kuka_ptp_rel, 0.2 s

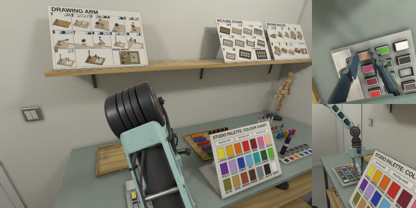R joints -22 34 -43 116 15 35 64, 449 -158 44, 0 -24 -97, -100 0 0, 29. Torso joints 344. Base. Camera 7 105 667, 87 -30 -39, -33 -95 0

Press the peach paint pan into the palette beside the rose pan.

PTP_REL {A1 0.10, A2 0.28, A3 0.22, A4 -0.06, A5 0.19, A6 -0.20, A7 0.01}
GRIP(19.4)
